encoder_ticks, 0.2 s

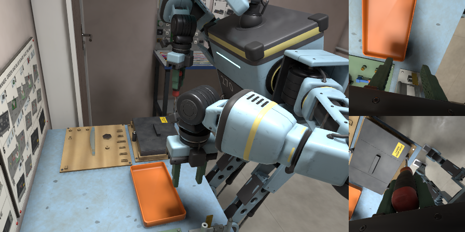R joints 160 25 -114 134 -59 61 140, 298 -80 1045, 1 3 -100, -73 -68 -2, 29. L joints 113 71 -88 126 -90 91 -35, 392 321 959, 0 0 -100, -100 2 0, 50. Torso joints 430. Base. Camera 599 758 1399, -30 -82 -48, -95 29 9
3871,2329,746,3574,1377,2737,3636,29,3334,2855,1045,3486,1029,3083,1645,50,430,0,0,2048

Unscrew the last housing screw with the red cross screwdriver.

3866,2329,746,3576,1371,2736,3641,0,3335,2855,1045,3486,1029,3083,1645,50,430,0,0,2048
